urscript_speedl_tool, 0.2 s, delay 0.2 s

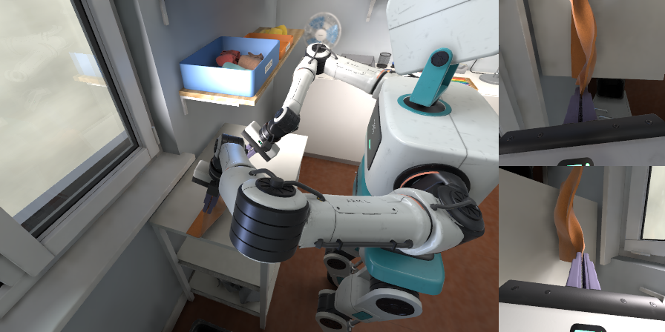R -67 577 673, -66 74 13, -66 -65 38, 4. L -141 593 479, -33 94 8, 91 34 -21, 3. Base. Camera 1545, -2 66 75, 100 2 0

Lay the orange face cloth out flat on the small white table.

speedl(in_tool([-0.026, -0.192, 0.019, 0.05, -0.01, 0.00]), a=5) # right
rq_move(255) # right
speedl(in_tool([-0.015, 0.180, 0.083, 0.05, 0.00, 0.00]), a=5) # left
rq_move(255) # left
set_base([0.000, 0.000, 0.00])
